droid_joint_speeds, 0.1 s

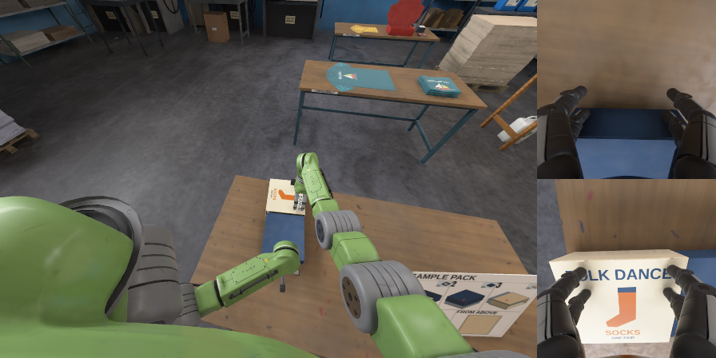R joints -22 46 4 35 149 101 -19, 610 19 81, 0 0 -100, -98 -18 0, 112, tips 18 -64 147, 18 64 146, -18 64 147, -18 -64 147. L joints -46 -47 61 73 27 -101 -2, 281 19 28, 9 2 -100, -18 98 0, 112, tips 18 64 147, 18 -64 147, -18 -64 147, -18 64 147. Torso joints 833. Base. Camera 103 23 852, 59 18 -79, 30 -96 0

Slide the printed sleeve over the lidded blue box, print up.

[0.00, 0.00, 0.00, 0.00, 0.00, 0.00, 0.00, 0.12, 0.000, 0.000, 0.000, 0.000, 0.000, 0.000, 0.000, 0.000, 0.000, 0.000, 0.000, 0.000, 0.07, 0.03, -0.01, -0.02, 0.00, 0.00, -0.07, 0.12, 0.000, 0.000, 0.000, 0.000, 0.000, 0.000, 0.000, 0.000, 0.000, 0.000, 0.000, 0.000, 0.000, 0.000, 0.000, 0.00]
